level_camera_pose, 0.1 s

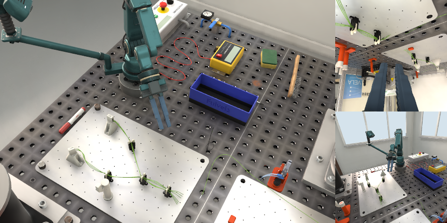R 20 838 640, 32 61 -73, 94 -10 33, 13. Camera 1020, 3 77 64, 100 -4 0
R505710410532561427594490533013

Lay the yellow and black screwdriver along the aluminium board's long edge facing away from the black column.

R520710416547555431587483546013
